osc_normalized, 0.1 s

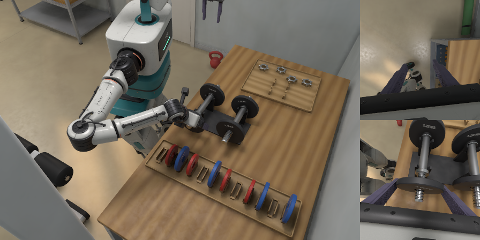R 321 -234 80, 16 55 -82, 96 -28 0, 123. L 270 480 158, 0 0 -100, 98 -17 0, 75. Base. Camera 470 -989 988, -17 63 -76, 97 25 -1

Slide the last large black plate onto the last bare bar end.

[0.011, 0.016, -0.001, 0.000, 0.000, 0.000, -0.75, 0.000, 0.000, 0.000, 0.000, 0.000, 0.000, -0.17, 0.000, 0.000, 0.000]
